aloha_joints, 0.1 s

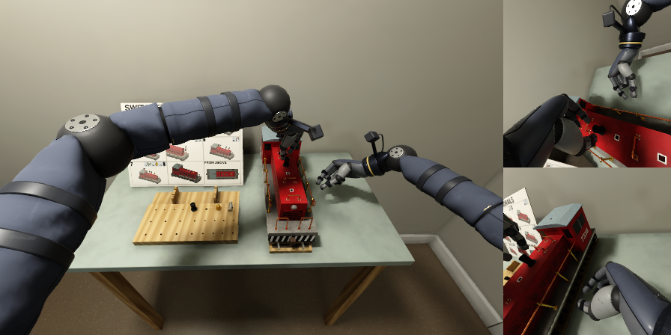R joints 62 51 -67 69 -62 56 -165, 615 -240 887, -30 75 -59, 95 15 -29, 4, tips 15 32 125, 16 60 125, 6 43 74, -10 40 66, -21 39 59. L joints 97 3 -93 69 73 -58 28, 634 -118 999, 11 9 -99, -74 67 -2, 11, tips 15 -29 124, 15 -65 126, 6 -44 74, -10 -41 66, -22 -39 60. Torso joints 655. Base. Camera 135 -2 1375, 76 -2 -65, -2 -100 0
[1.687, 0.050, -1.631, 1.200, 1.275, -1.009, 0.489, 0.12, 0.015, -0.029, 0.124, 0.015, -0.065, 0.126, 0.006, -0.044, 0.074, -0.010, -0.041, 0.066, -0.022, -0.039, 0.060, 1.081, 0.892, -1.164, 1.198, -1.087, 0.983, -2.874, 0.05, 0.015, 0.032, 0.125, 0.016, 0.060, 0.125, 0.006, 0.043, 0.074, -0.010, 0.040, 0.066, -0.021, 0.039, 0.059, 0.655, 0.000, 0.000, 0.000]

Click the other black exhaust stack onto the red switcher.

[1.695, 0.113, -1.625, 1.273, 1.272, -1.019, 0.498, 0.12, 0.015, -0.028, 0.124, 0.015, -0.065, 0.126, 0.006, -0.044, 0.075, -0.010, -0.041, 0.066, -0.021, -0.040, 0.059, 1.082, 0.893, -1.166, 1.203, -1.090, 0.981, -2.869, 0.05, 0.015, 0.032, 0.124, 0.015, 0.060, 0.125, 0.006, 0.044, 0.074, -0.010, 0.040, 0.067, -0.021, 0.039, 0.059, 0.655, 0.000, 0.000, 0.000]
